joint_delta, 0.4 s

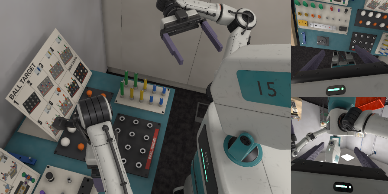R joints 56 119 -43 108 19 114 -76, 144 -311 1351, -36 93 -9, -93 -35 9, 128. L joints 115 6 -78 69 110 -111 70, 440 -3 1217, 0 0 -100, 0 -100 0, 128. Torso joints 400. Camera 374 313 1949, -7 -60 -80, -100 4 6

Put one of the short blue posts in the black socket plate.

R490515484499498501479500
